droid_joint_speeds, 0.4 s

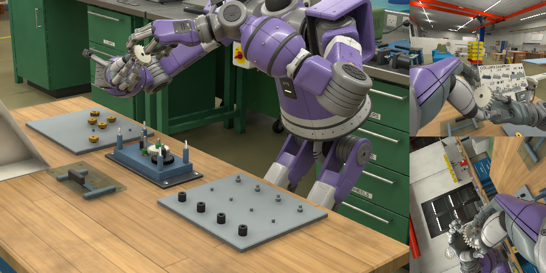R joints 69 36 -37 96 142 -40 69, 543 -18 278, -16 71 68, 59 62 -51, 18, tips 15 30 124, 24 61 125, 6 65 125, -10 43 55. L joints 102 48 -55 124 53 -54 79, 531 11 300, 22 -70 -67, -92 8 -39, 67, tips 15 -6 125, 24 -88 126, 6 -88 125, -10 -41 66. Torso joints 404. Base. Camera 1408 1311 662, -59 -73 -34, -78 63 1

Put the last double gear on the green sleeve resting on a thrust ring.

[0.00, 0.00, 0.00, 0.00, 0.00, 0.00, 0.00, 0.97, 0.000, 0.000, 0.000, 0.000, 0.000, 0.000, 0.000, 0.000, 0.000, 0.000, 0.000, 0.000, -0.04, -0.07, -0.03, -0.02, -0.10, 0.00, 0.03, 0.41, 0.000, -0.014, 0.000, 0.000, 0.015, 0.000, 0.000, 0.019, 0.000, 0.000, 0.000, 0.000, 0.000, 0.000, 0.000, 0.000]
